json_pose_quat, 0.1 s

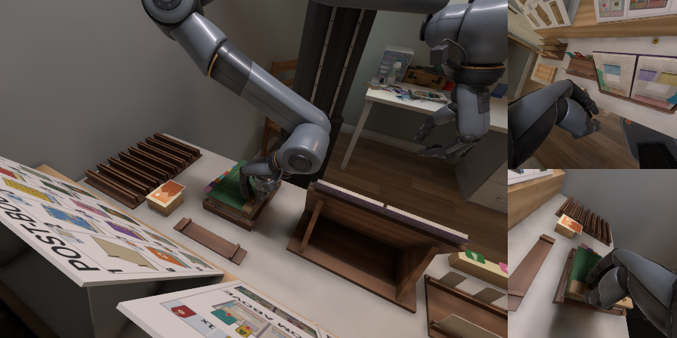R 270 -268 85, 0 0 -100, -77 -63 0, 15, tips 17 30 123, 25 61 124, 6 62 124, -13 40 61. L 307 86 271, -44 -8 -90, -83 -34 44, 10, tips 17 -33 124, 25 -60 124, 6 -61 125, -14 -61 121. Base. Camera 677 -337 513, -76 12 -64, 9 99 8
{"right": {"position": [0.270, -0.268, 0.085], "rotation": [0.001, -0.903, 0.429, 0.002], "gripper": 0.015, "thumb": [0.017, 0.030, 0.123], "index": [0.025, 0.061, 0.124], "middle": [0.006, 0.062, 0.124], "ring": [-0.013, 0.040, 0.061]}, "left": {"position": [0.307, 0.086, 0.271], "rotation": [0.162, 0.804, -0.549, -0.160], "gripper": 0.010, "thumb": [0.017, -0.033, 0.124], "index": [0.025, -0.060, 0.124], "middle": [0.006, -0.061, 0.125], "ring": [-0.014, -0.061, 0.121]}, "base": [0.000, 0.000, 0.000]}

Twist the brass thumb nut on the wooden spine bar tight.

{"right": {"position": [0.269, -0.270, 0.084], "rotation": [0.002, -0.848, 0.530, 0.002], "gripper": 0.001, "thumb": [0.018, 0.040, 0.121], "index": [0.025, 0.058, 0.123], "middle": [0.006, 0.058, 0.123], "ring": [-0.013, 0.040, 0.059]}, "left": {"gripper": 0.011, "thumb": [0.016, -0.033, 0.124], "index": [0.024, -0.060, 0.124], "middle": [0.006, -0.060, 0.124], "ring": [-0.013, -0.061, 0.121]}}
